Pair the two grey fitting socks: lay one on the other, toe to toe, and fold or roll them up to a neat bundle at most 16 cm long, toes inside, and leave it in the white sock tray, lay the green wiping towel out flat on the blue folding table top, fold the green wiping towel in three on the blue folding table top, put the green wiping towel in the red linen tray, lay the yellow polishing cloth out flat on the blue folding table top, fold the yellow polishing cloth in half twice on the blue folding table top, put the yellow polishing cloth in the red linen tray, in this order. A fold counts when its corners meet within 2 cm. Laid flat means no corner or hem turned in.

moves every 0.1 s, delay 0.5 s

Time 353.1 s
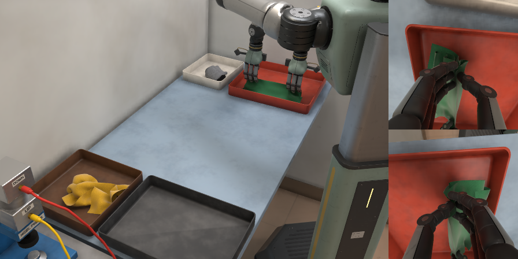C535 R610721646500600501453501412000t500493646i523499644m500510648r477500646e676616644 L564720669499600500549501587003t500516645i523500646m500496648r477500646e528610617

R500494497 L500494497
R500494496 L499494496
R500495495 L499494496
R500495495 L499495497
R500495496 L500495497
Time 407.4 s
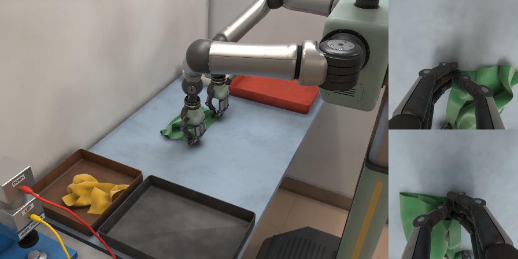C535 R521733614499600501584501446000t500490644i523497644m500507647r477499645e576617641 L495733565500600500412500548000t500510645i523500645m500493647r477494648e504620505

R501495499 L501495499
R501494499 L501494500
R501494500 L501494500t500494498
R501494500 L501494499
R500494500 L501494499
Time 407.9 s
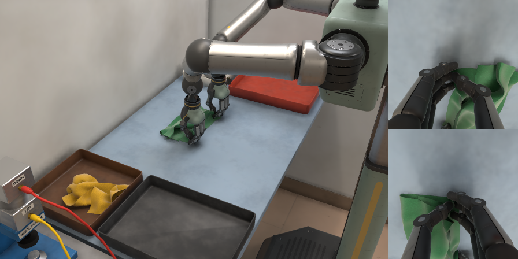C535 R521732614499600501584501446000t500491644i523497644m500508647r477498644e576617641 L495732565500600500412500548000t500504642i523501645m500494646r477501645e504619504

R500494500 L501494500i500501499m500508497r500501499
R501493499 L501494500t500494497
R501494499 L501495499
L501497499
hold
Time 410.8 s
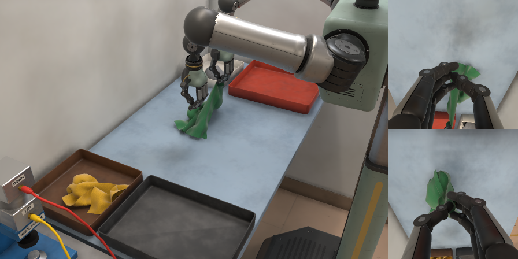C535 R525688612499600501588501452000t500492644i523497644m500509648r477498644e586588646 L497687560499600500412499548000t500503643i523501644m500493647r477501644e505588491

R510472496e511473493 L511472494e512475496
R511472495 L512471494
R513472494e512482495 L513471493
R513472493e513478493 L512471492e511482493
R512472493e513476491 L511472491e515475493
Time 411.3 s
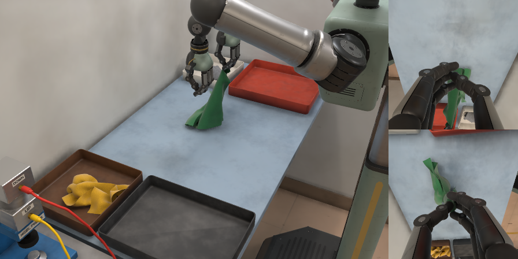C535 R530672610500600501588501452000t500492644i523497644m500509648r477498644e592576645 L502671556499600500412499548000t500503643i523501644m500493647r477501644e509576486

R513473492 L512473492
R515474492 L514473492
R516473492e515486495 L515473492e514484492
R515473492e518479490 L515474492e520478492
R516473492 L517474491
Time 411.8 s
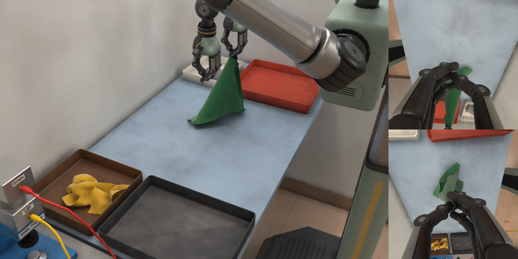C535 R536657607499600501588501452000t500492644i523497644m500509648r477498644e600563642 L508656553499600500412499548000t500503643i523501644m500493647r477501644e516563481

R518474491 L518474491
R518476491 L518476491
R516476492e515488495 L517476492e513488492
R517476491 L517476492
R519476490e521483489 L517476491e521483491
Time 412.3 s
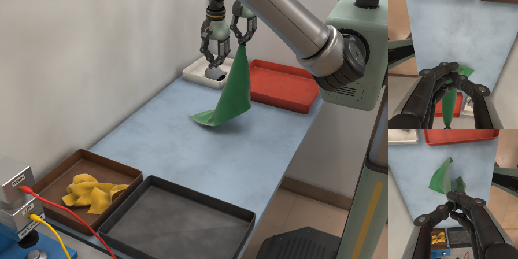C535 R543642603500600501588501452000t500493643i523497644m500509648r477498644e610554638 L515642549499600500412499548000t500503643i523501644m500493647r477501644e524553475

R516481491 L515481491
R512486493 L512485493
R505492497 L506492497
R501498500 L501498500
hold
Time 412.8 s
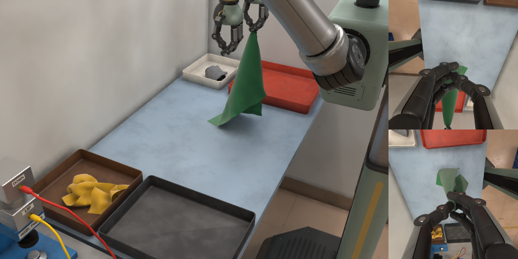C535 R553629598499600500588501452000t500493643i523497644m500509648r477498644e620547635 L524628544499600500412500548000t500503643i523501644m500493647r477501644e533546468

hold
hold
hold
hold
hold
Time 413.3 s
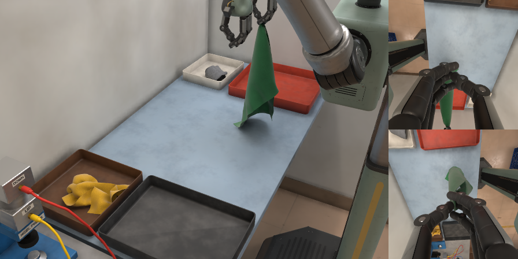C535 R556625596500600500588500452000t500493643i523497644m500510648r477498644e623545634 L527624542500600500412500548000t500503643i523501644m500493647r477501644e535545467

hold
hold
R501499499
hold
hold
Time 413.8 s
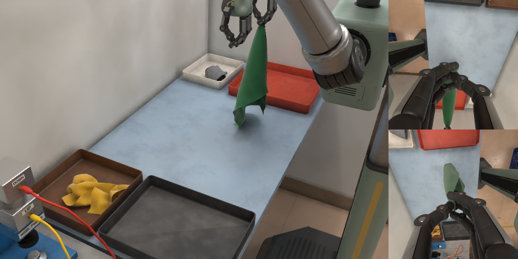C535 R557624596500600500588500452000t500493643i523497644m500510648r477498644e623545634 L528623542499600500412500548000t500503643i523501644m500493647r477501644e535545466

hold
hold
hold
hold
hold
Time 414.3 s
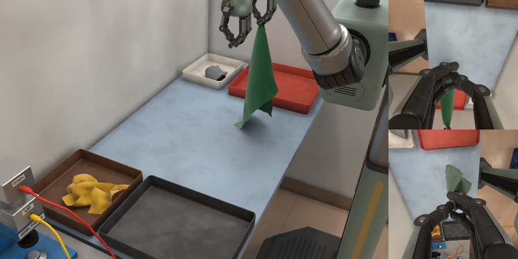C535 R556624596500600500588500452000t500493643i523497644m500510648r477498644e623545634 L528623542499600500412500548000t500503643i523501644m500493647r477501644e535545466

hold
hold
hold
hold
hold
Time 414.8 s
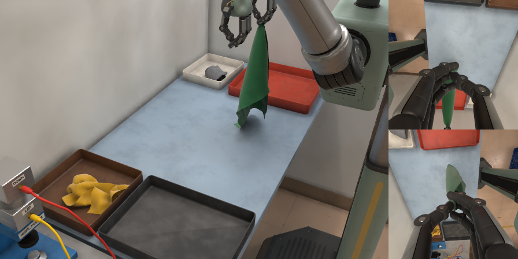C535 R556624596500600500588500452000t500493643i523497644m500510648r477498644e623545634 L528623542500600500412500548000t500503643i523501644m500493647r477501644e535545466

hold
hold
hold
hold
hold
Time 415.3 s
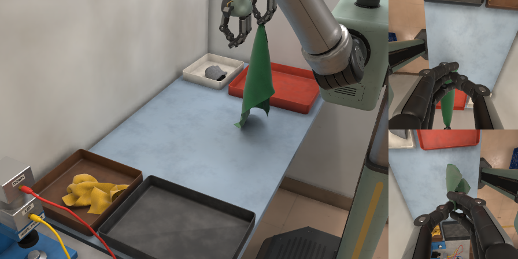C535 R556624596500600500588500452000t500493643i523497644m500510648r477498644e623545634 L528623542499600500412500548000t500503643i523501644m500493647r477501644e535545466

hold
hold
hold
hold
hold
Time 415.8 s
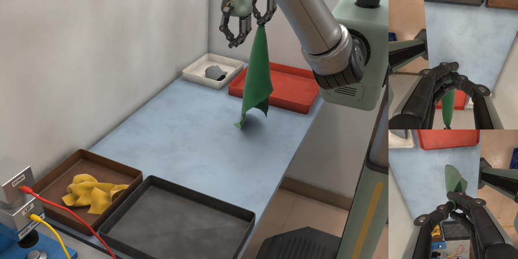C535 R556624596500600500588500452000t500493643i523497644m500510648r477498644e623545634 L528623542499600500412500548000t500503643i523501644m500493647r477501644e535545466

hold
hold
hold
hold
hold
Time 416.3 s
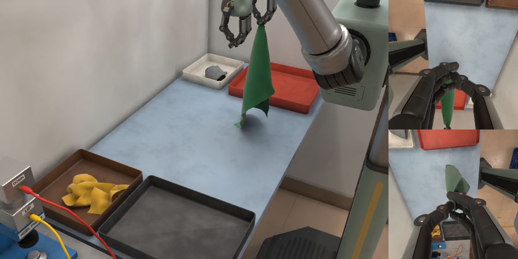C535 R556624596500600500588500452000t500493643i523497644m500510648r477498644e623545634 L528623542499600500412500548000t500503643i523501644m500493647r477501644e535545466

hold
hold
hold
hold
hold
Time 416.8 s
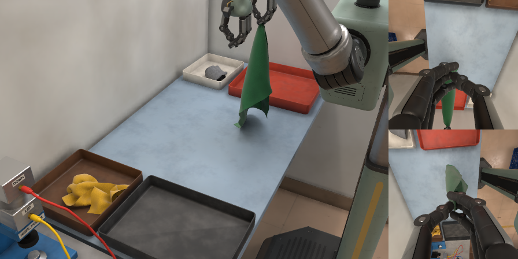C535 R556624596500600500588500452000t500493643i523497644m500510648r477498644e623545634 L528623542499600500412500548000t500503643i523501644m500493647r477501644e535545466

hold
hold
hold
hold
hold
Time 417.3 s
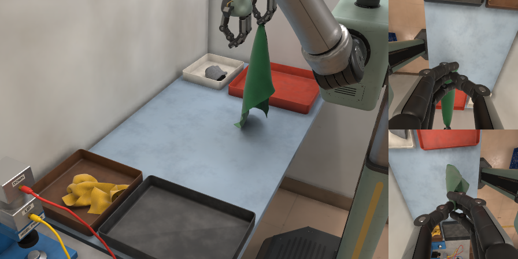C535 R556624596500600500588500452000t500493643i523497644m500510648r477498644e623545634 L528623542499600500412500548000t500503643i523501644m500493647r477501644e535545466

hold
hold
hold
hold
hold
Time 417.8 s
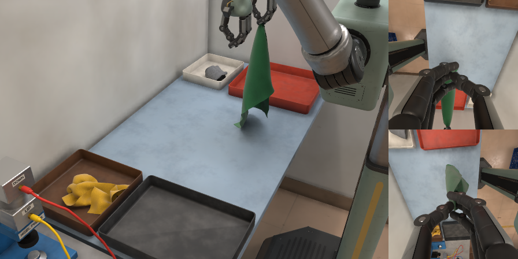C535 R556624596500600500588500452000t500493643i523497644m500510648r477498644e623545634 L528623542499600500412500548000t500503643i523501644m500493647r477501644e535545466

hold
hold
hold
hold
hold
hold
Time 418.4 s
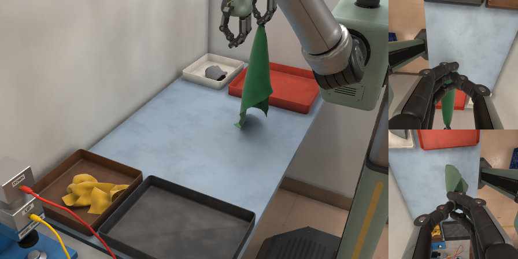C535 R556624596500600500588500452000t500493643i523497644m500510648r477498644e623545634 L528623542499600500412500548000t500503643i523501644m500493647r477501644e535545466

hold
hold
R499499501500501500500 L499502500501499500500t500495498i500499501m500507498r500499501
R496498502500503500500 L497505501502498499500t500510502i500485504m500493501r500485504
R492498503500505501500 L495509502504498499500t500529504i500464505m500471502r500464505
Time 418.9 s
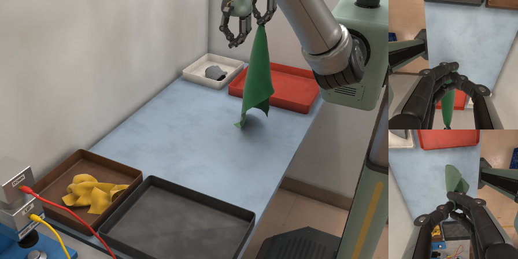C535 R556624596500600500588500452000t500493643i523497644m500510648r477498644e623545634 L528623542499600500412500548000t500503643i523501644m500493647r477501644e535545466

R490499504500506501500 L492511503506498499500t500543503i500452502m500457500r500451502
R490499505501507500500e493498494 L492512503506498499500t500544500i500462500r500462500e490511491
R490498505501507500500 L492513503506498499500i500475498m500475497r500475498
R491497505500506500500 L493512504506498499500i500487498r500488498
R492498505500506500500 L494511504506498498500
R491499506500507501500 L493511504506497498500
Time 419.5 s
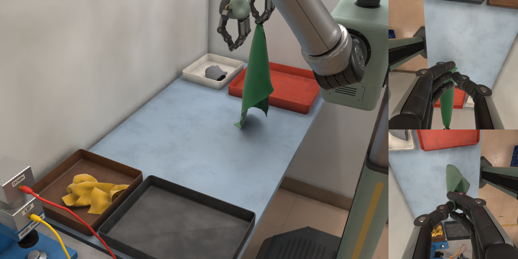C535 R554624598499600500585501447000t500493643i523497644m500510648r477498644e621545634 L526627543501600504411499546019t500517646i523481649m500480649r477481649e531548464

R490499505500507501500 L493512503506497499500
R490498505500507500500 L493512503506498499500
R491498505501507500500 L493512503506498499500
R491498505501506500500 L492511503506497499500
R491498505500506501500 L493511504507497499500
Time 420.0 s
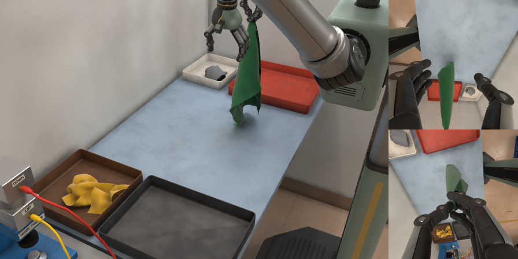C535 R548623601500600501578501437000t500493643i523497644m500510648r477498644e618545632 L521634546504599515409497542088t500553645i523448647m500447647r477448647e526555459

R491498505500507501500e494499494 L493512504507498498500
R490498506500507500500 L494512505506498498500
R490498505500506500500e493496490 L494512505506497499500e494511494
R491499505500507501500 L494512505506497498500
R491498505500508501500 L495512505506498497500
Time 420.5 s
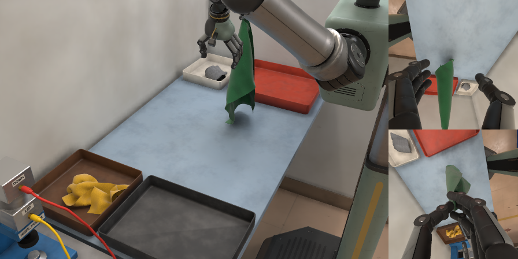C535 R541623604499600501568501427000t500493643i523497644m500510648r477498644e613545630 L516641548505596527407495536090t500554645i523447647m500447646r477447647e521563454

R491497506500508500500 L496511506506498498500
R491497506500508500500e491500492 L496512507506497498500
R491498505500508500500 L496512507506497498500
R491498505500508501500 L496511508506498498500
R491498505500508501500 L497511509506498498500
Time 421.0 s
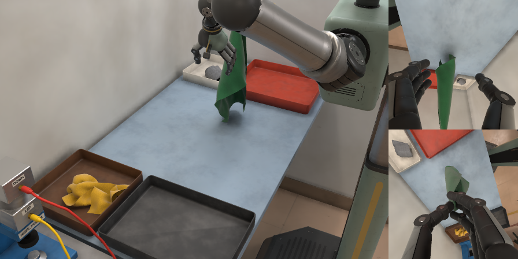C535 R536622607499600501559502419000t500493643i523497644m500510648r477498644e610544627 L512648551508593537405495532090t500554645i523447647m500447646r477447647e517570450

R491498506500508500500 L498511510506498498500
R490498506500508500500 L498511510506497498500
R490498506500508500500 L498511509506497498500
R491499505500509500500 L498511509506498498500
R492499505500509500500e490501492 L498510510506498498500
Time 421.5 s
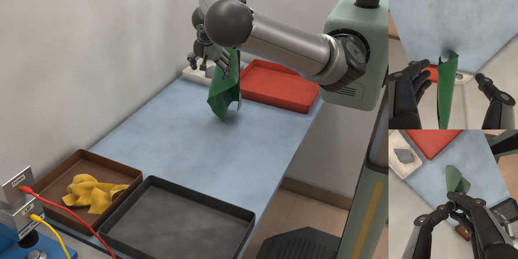C535 R530621610499600501546501411000t500493643i523497644m500510648r477498644e606545624 L509654555510588547404496527090t500554645i523447647m500447646r477447647e514578448

R492498506501508501500 L499510511505498498500
R492497506501508501500e491500490 L500510511505498498500
R491498507500508500500 L500510511506498498500
R493498505500506500500 L500508509505498498500
R495498503500504500500 L501505506503498499500
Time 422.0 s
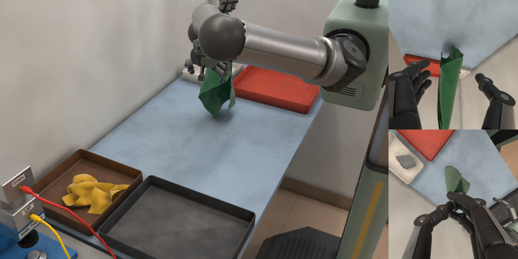C535 R524621613500600501531501405000t500493643i523497644m500510648r477498644e601546621 L508661561511581557403498523090t500554645i523447647m500447646r477447647e511585447

R499499502500503501500 L502502503
R502499501500501501500 L502499501501500500500e499498503
Re498500497 L502499501
hold
R501500500
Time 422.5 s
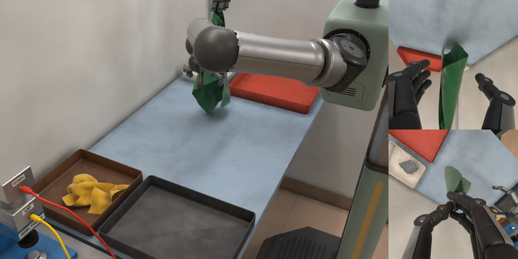C535 R519620616500600502518502402000t500493643i523497644m500510648r477498644e597546617 L507666567512576564402500519090t500554645i523447647m500447646r477447647e509591448

hold
hold
hold
hold
hold
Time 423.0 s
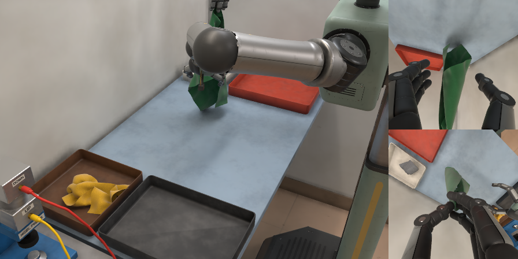C535 R519620616499600502516502401000t500494643i523497644m500510648r477498644e597546617 L507667567512575565402500518090t500554645i523447647m500447646r477447647e509591448

hold
hold
R503499500
hold
hold
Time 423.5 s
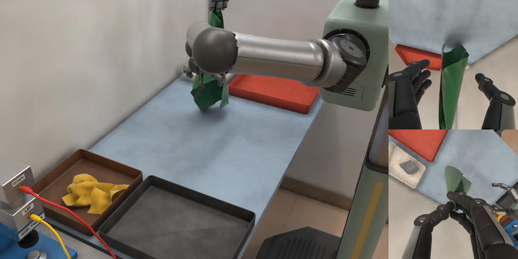C535 R519620616499600502516502401000t500494643i523497644m500510648r477498644e597546617 L507667567512575565402500518090t500554645i523447647m500447646r477447647e509591448

hold
hold
hold
hold
hold
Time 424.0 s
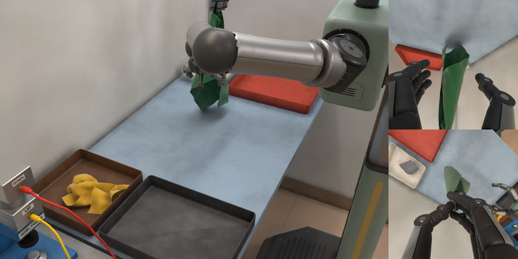C535 R519620616499600502516502401000t500494643i523497644m500510648r477498644e598546617 L507667567512575565402500518090t500554645i523447647m500447646r477447647e509591448

hold
hold
hold
hold
hold
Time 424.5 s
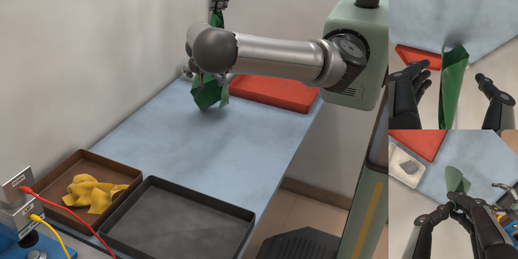C535 R519620616499600502516502401000t500494643i523497644m500510648r477498644e598546617 L507667567512575565402500518090t500554645i523447647m500447646r477447647e509591448

hold
hold
hold
hold
hold
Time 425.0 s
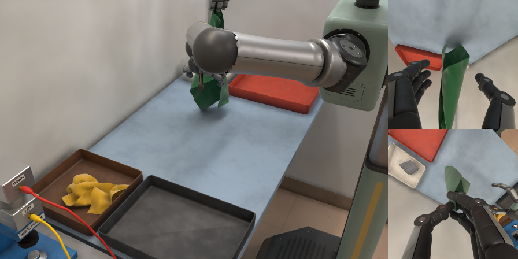C535 R519620616499600502516502401000t500494643i523497644m500510648r477498644e598546617 L507667567512575565402500518090t500554645i523447647m500447646r477447647e509591448

hold
L504500505500498500500t500495500i500503500m500503500r500503500
L507501510501497500500t500497500i500501500m500501500r500501500
R502500501 L510503515502496500500t500493500i500502500m500502500r500502500
L512504519503494500500t500500501m500502500
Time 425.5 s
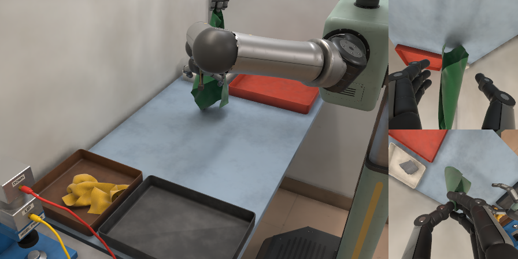C535 R519620616499600502516502401000t500494643i523497644m500510648r477498644e598546617 L507667567512575565402500518090t500554645i523447647m500447646r477447647e509591448

L513505521503493500500t500502500m500501500e493502519
L512505521503493500500t500498500i500503500m500503500r500503500
L512505521503493500500t500501500i500502500m500502500r500501500
L512507521503493500500i500501500m500501500
L510507522503494500500t500496500i500503500m500503500r500503500
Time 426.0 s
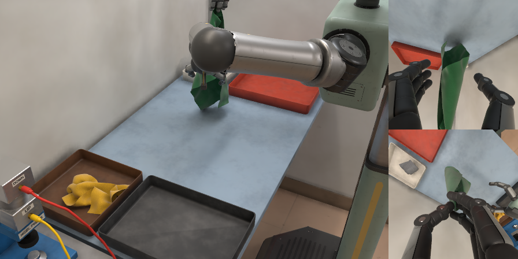C535 R519620616499600502516502401000t500494643i523497644m500510648r477498644e598546617 L510668572509573567401500513084t500550645i523448647m500448646r477449647e507592453

L507508522502496500500t500499500i500502500m500501500r500501500
L504508523501496500500t500498500m500502500r500502500e495504527
L502508522502496500500t500501500m500500501r500501500
L501507518502497501500m500500501r500501500
L500505512501498501500m500499500r500499500
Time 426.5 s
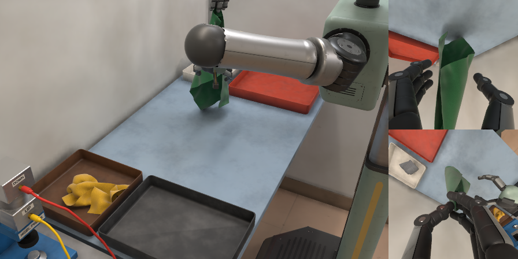C535 R519620616499600502516502401000t500494643i523497644m500510648r477498644e598546617 L516672584500570572400500500083t500551645i523450646m500451646r477451647e503594464

L500501506m500500499r500499500
hold
hold
hold
L502498497t500499500i500501500m500502500r500501500
